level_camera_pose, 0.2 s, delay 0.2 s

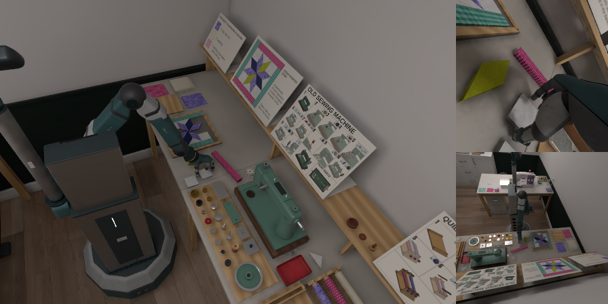R -36 1227 928, 11 97 -20, 88 0 48, 46, tips 15 5 124, 15 89 125, 7 43 74. Base. Camera 1247, 5 75 66, 100 -7 0
R491807482511597480588500548046t500500500i500500500m500500500 B500500500

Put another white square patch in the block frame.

R491808482511597480588500548046
